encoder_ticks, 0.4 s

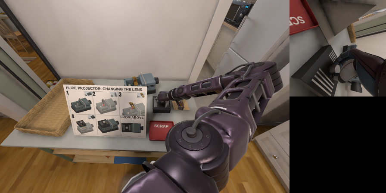R joints 62 104 -108 107 135 0 -94, 326 -477 64, 28 -37 -89, 79 61 0, 22, tips 13 20 104, 21 54 105, 5 55 105, -9 36 47, -18 35 43. Torso joints 670. Base. Head -48 47. Camera 103 -63 611, 45 -50 -74, -74 -67 0
2756,3231,818,3268,3582,2044,974,22,13,20,104,21,54,105,5,55,105,-9,36,47,-18,35,43,670,0,0,2048,1504,2588

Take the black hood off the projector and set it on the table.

2797,3225,779,3256,3579,2039,971,7,16,42,97,18,43,102,5,44,101,-9,36,47,-18,35,43,670,0,0,2048,1504,2588
